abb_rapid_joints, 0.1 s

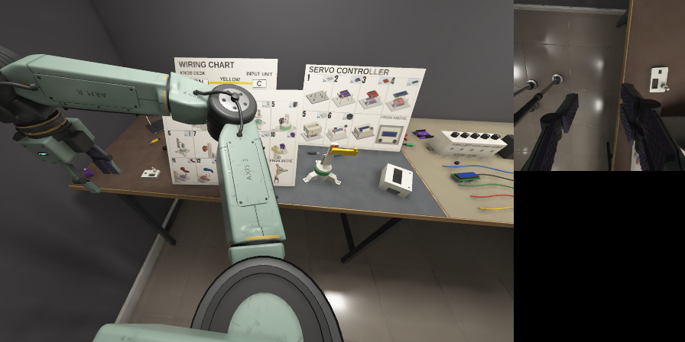R joints -11 107 -74 93 -71 104 16, 475 434 139, 0 0 -100, 100 5 0, 51. Torso joints 572. Base. Camera 234 8 479, 66 7 -75, 10 -99 0
MoveAbsJ [-10.6,107.3,-74.2,93.5,-71.2,104.2,16.2], vmax, fine, tool0;
g_MoveTo 50.5;
Set_torso [571.8];
Set_base [0.0,0.0,0.0];

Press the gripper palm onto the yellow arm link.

MoveAbsJ [-10.5,107.3,-74.1,93.6,-71.1,104.2,16.2], vmax, fine, tool0;
Set_base [0.0,24.2,0.0];
